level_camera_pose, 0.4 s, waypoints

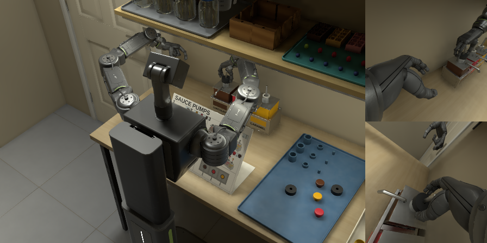R 141 1189 1660, -1 100 -1, -62 0 79, 54, tips 12 6 104, 20 73 106, 5 72 105, -8 34 55, -18 33 50. L -82 1148 1778, 39 76 -51, -80 0 -60, 49, tips 13 -8 104, 20 -70 106, 5 -70 106, -8 -34 55, -18 -33 50. Base. Camera 1391, -4 66 75, 100 6 0
R535797665499600499438500579054t500500500i500500500m500500500r500500500l500500500 L479787695539576449420500440049t500500500i500500500m500500500r500500500l500500500 B500500500

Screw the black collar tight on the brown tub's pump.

R535797665500600500438500579051t501503500i500499500m500497500 L479787695538577449420500440049t500501500
